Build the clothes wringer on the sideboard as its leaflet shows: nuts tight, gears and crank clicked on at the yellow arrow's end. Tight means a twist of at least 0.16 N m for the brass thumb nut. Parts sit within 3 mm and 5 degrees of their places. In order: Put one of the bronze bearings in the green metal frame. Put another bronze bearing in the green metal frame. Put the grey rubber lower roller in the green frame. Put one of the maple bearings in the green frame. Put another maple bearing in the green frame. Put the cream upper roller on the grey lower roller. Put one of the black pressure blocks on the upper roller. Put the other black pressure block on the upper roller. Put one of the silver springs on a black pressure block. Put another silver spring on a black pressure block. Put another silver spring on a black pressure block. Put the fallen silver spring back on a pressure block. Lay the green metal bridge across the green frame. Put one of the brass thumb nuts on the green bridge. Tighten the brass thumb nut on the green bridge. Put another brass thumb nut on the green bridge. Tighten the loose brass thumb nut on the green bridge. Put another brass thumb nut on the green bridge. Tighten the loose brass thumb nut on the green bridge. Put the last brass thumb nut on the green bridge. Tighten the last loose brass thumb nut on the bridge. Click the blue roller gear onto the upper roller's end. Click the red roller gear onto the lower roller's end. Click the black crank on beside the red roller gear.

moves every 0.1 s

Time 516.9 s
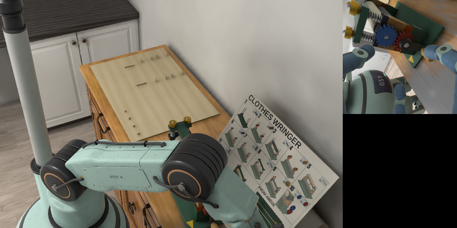C542 R541729387469543585509590457082t500451647i542524647m458524647e511637365

hold
R500500500
hold
hold
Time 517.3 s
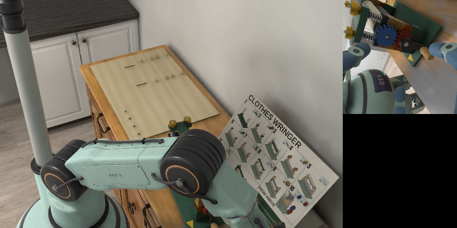C542 R541728387469545584509589456090t500447647i546526647m455527647e510636365

hold
hold
hold
hold
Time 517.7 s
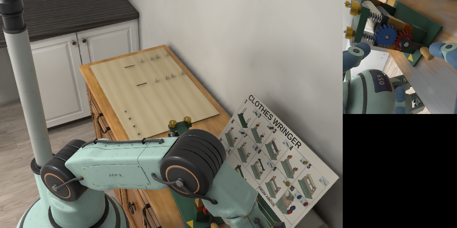C542 R541728387469545584509589456090t500447647i546526647m455527647e510636365

done
